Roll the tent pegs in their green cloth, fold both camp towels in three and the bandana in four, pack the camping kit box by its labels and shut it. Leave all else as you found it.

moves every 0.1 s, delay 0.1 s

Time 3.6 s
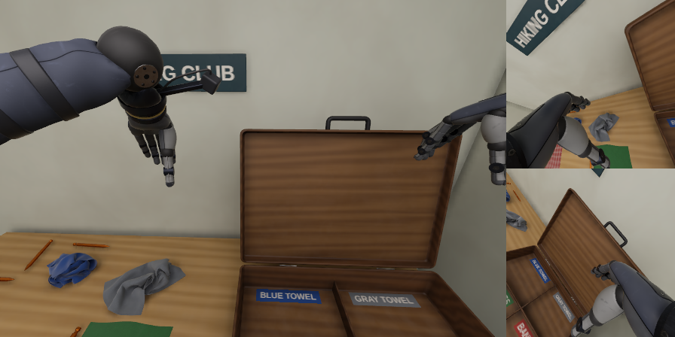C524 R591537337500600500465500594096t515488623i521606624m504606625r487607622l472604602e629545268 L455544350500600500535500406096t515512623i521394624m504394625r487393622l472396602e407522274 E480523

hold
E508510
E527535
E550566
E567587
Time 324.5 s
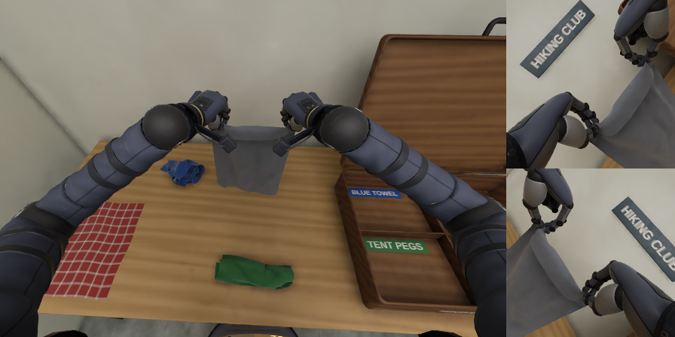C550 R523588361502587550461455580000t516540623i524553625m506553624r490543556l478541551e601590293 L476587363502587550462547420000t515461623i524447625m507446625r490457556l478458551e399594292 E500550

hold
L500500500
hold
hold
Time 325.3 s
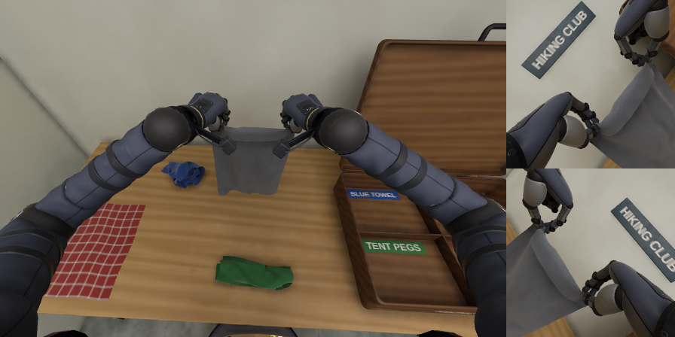C550 R523588361502587550461455580000t516540623i524553625m506553624r490543556l478541551e602590293 L476588363502587550462547420000t515461623i524447625m507446625r490457556l478458551e399594292 E500550

R501509493 L502509493
R503518486 L503518486
R504522483 L503522483
R503521483 L503522483
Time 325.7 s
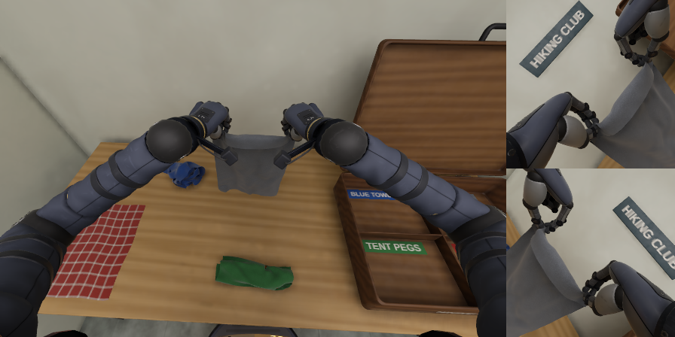C550 R524594356502587550461455580000t516540623i524553625m506553624r490543556l478541551e604593288 L477594358502587550462547420000t515461623i524447625m507446625r490457556l478458551e398598288 E500550

R503522484 L503522484
R503523487 L503523487
R502525498 L502525499
R501527511 L501527511
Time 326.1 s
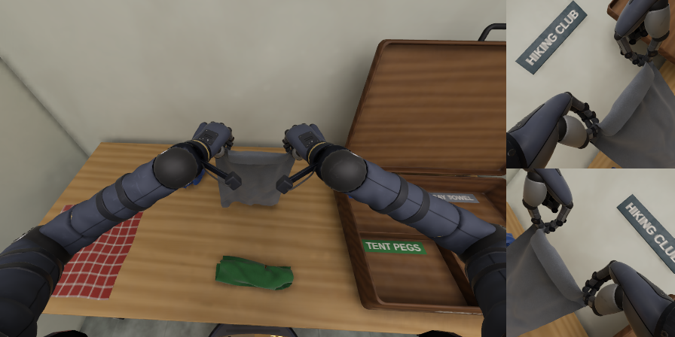C550 R525605352502587550461455580000t516540623i524553625m506553624r490543556l478541551e607598282 L479604354502586550462547420000t515461623i524447625m507446625r490457556l478458551e398604283 E500550

R501528517e498506495 L501529517
R501528518e497505497 L501528518
R501522520e496505499 L501522520
R501516521e494504503 L501516521
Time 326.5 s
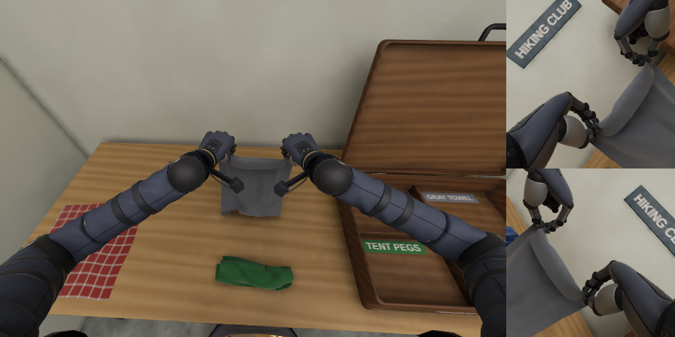C550 R525616359502587550461455580000t516540623i524553625m506553624r490543556l478541551e605601280 L479616361502587550462547420000t515461623i524447625m507446625r490457556l478458551e400607281 E500550

R501513522e494502505 L501513522
R501513522e493502505 L501514522
R501514523e492502505 L501514522
R501514523e492502506 L501513522
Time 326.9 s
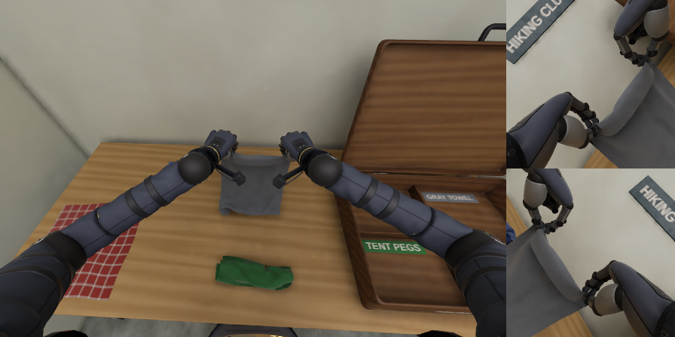C550 R526623369502587550461455580000t516540623i524553625m506553624r490543556l478541551e602602282 L479623371502587550462547420000t515461623i524447625m507446625r490457556l478458551e403607283 E500550

R501513522e492502507 L501513522
R501514522e491502507 L501513523
R501514524e490501507 L500514524
R501514525e488501508 L501514525
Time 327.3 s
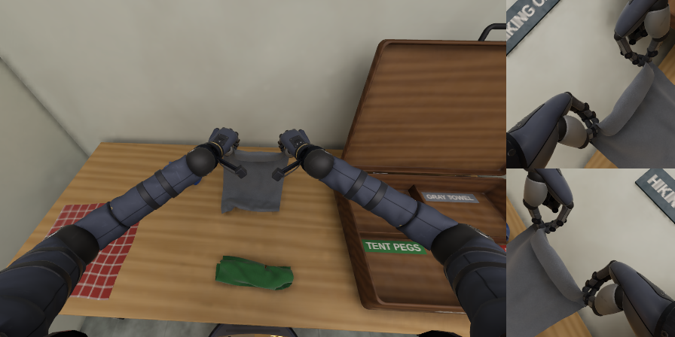C550 R526629380502587550461455580000t516540623i524553625m506553624r490543556l478541551e598602286 L480629382502587550462547420000t515461623i524447625m507446625r490457556l478458551e408607287 E500550

R502514526e488501509 L501515526
R502515526e487501510 L501515526
R501515526e486500511 L501514526
R501513524e486499510 L501513524
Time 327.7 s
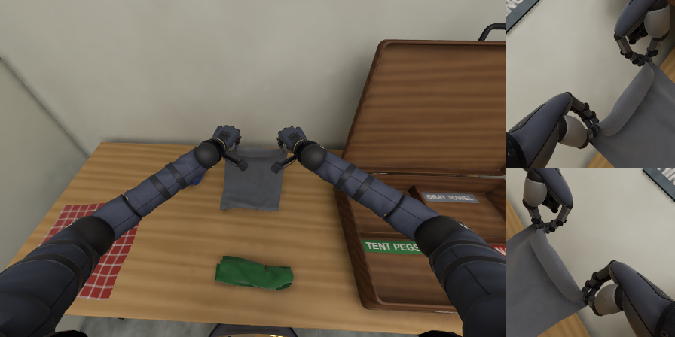C550 R526635391502587550461455580000t516540623i524553625m506553624r490543556l478541551e592602290 L480635393502587550462547420000t515461623i524447625m507446625r490457556l478458551e414606292 E500550

R501508514e491500506 L501508514
R500502504e497500501 L500502504
hold
hold
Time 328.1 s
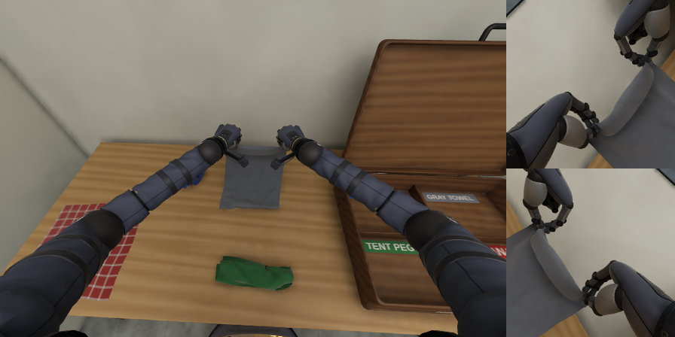C550 R527638395502587550461455580000t516540623i524553625m506553624r490543556l478541551e589602292 L480638397502587550462547420000t515461623i524447625m507446625r490457556l478458551e417606293 E500550

hold
hold
hold
hold
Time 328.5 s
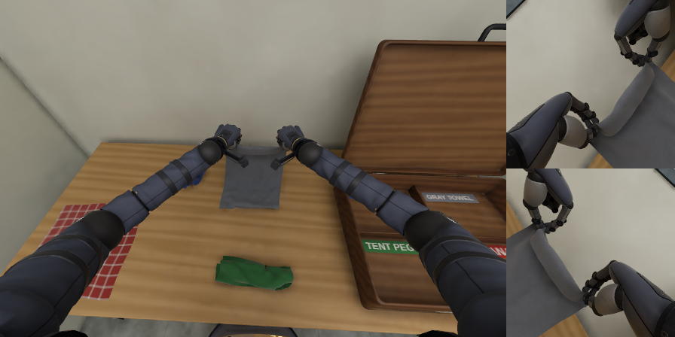C550 R527638395502587550461455580000t516540623i524553625m506553624r490543556l478541551e589602292 L480638397502587550462547420000t515461623i524447625m507446625r490457556l478458551e417606293 E500550

hold
hold
hold
hold
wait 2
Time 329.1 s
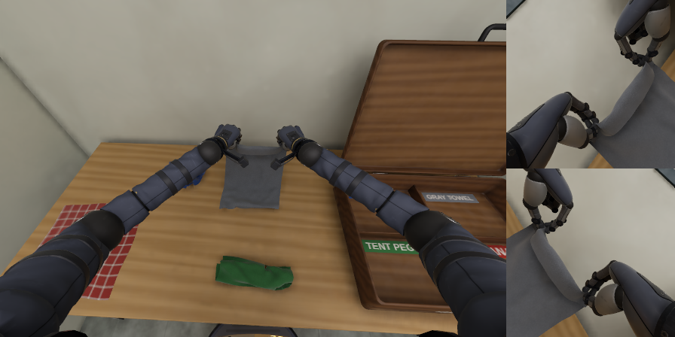C550 R527638395502587550461455580000t516540623i524553625m506553624r490543556l478541551e589602292 L480638397502587550462547420000t515461623i524447625m507446625r490457556l478458551e417606293 E500550

hold
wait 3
Le505506497
L501500500e512514492
L501500500e517518489
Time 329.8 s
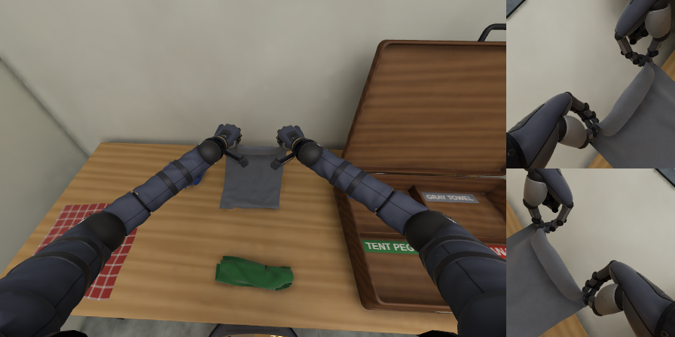C550 R527638395502587550461455580000t516540623i524553625m506553624r490543556l478541551e590602292 L481638397502587550462547420000t515461623i524447625m507446625r490457556l478458551e419609291 E500550

Le520519487
Le522518487
Le524517487
Le526515488
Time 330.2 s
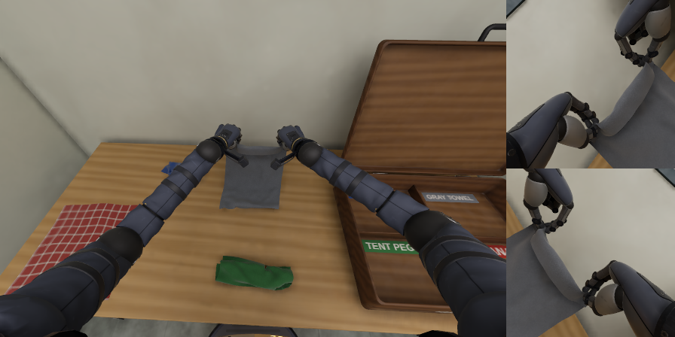C550 R527638395502587550461455580000t516540623i524553625m506553624r490543556l478541551e589602292 L481638397502587550462547420000t515461623i524447625m507446625r490457556l478458551e428616286 E500550

Le527513488
Le528511489
R501502501 L500502501e526508492
R502509508501500500500 L501509507501499500500e515501500
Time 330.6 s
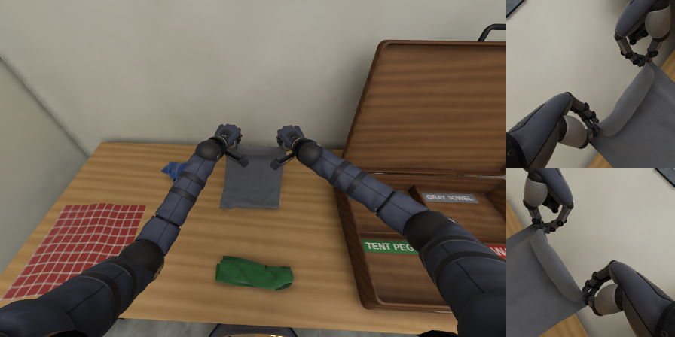C550 R527638395502587550461455580000t516540623i524553625m506553624r490543556l478541551e589602292 L480638397503587550462547420000t515461623i524447625m507446625r490457556l478458551e440621282 E500550

R502515514502500500500 L502516514502499500500
R501519517503500500500 L502519517503500500500
R502519517 L503519517503500500500
R503519516502500500500 L503518516503500500500
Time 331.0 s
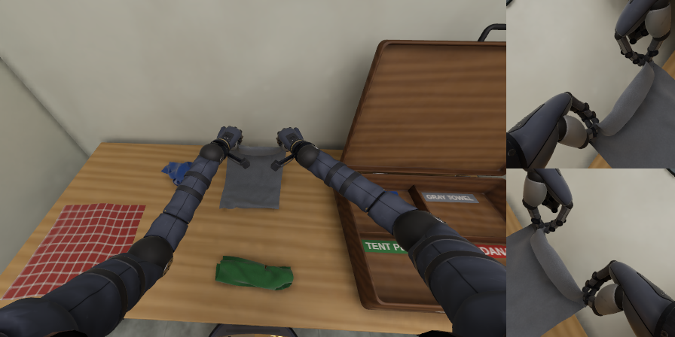C550 R528646402502585552461453579000t516540623i524553625m506553624r490543556l478541551e583605293 L482646404502585553463550422000t515461623i524447625m507446625r490457556l478458551e443618285 E500550

R503516517503501500500 L503516516503500500500
R503512518504500500500 L503512517503500500500
R502506519504500500500 L502506520503500500500
R503503520504500500500 L502504521504500500500
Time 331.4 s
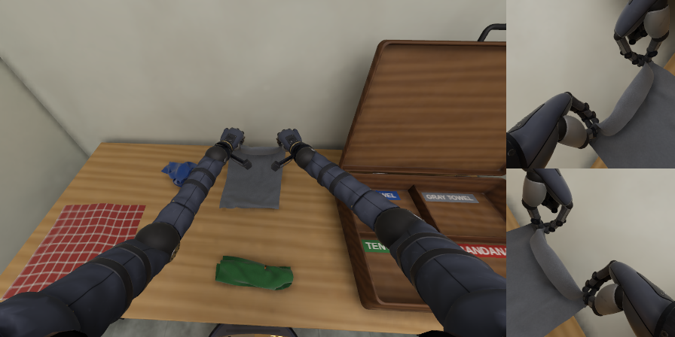C550 R529651410502582557461449576000t516540623i524553625m506553624r490543556l478541551e574606296 L483651412502583556463553424000t515461623i524447625m507446625r490457556l478458551e447612293 E500550

R503503519504500500500 L503503520504500500500
R503503517504500500500 L502503516503500500500
R503502515503501500500 L505503513503500499500
R501502511502501499500 L501502510502500500500
